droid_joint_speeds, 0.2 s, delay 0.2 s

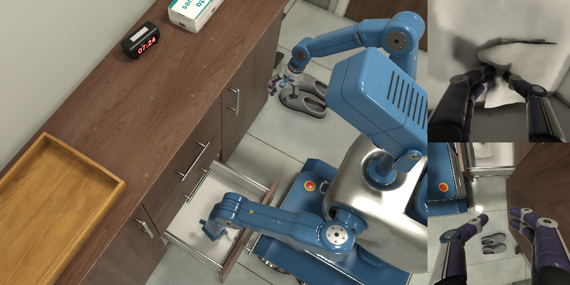R joints 164 14 119 3 -37 -6, 482 -215 612, 15 24 -96, 99 -3 14, 36, tips 0 -27 145, 12 26 147, -12 26 146. L joints 80 10 72 65 -21 21, 467 232 126, 3 -30 -95, 8 -95 30, 10, tips 0 15 146, 12 -14 147, -12 -11 148. Torso joints 287. Camera 213 629 1955, 25 -36 -90, -85 -53 -2

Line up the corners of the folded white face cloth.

[0.00, 0.00, 0.00, 0.00, 0.00, 0.00, 0.71, 0.000, 0.000, 0.000, 0.000, 0.000, 0.000, 0.000, 0.000, 0.000, 0.00, 0.00, -0.01, 0.00, -0.04, 0.00, 1.00, 0.000, 0.000, 0.000, 0.000, 0.014, -0.002, 0.000, -0.014, 0.001, 0.000]
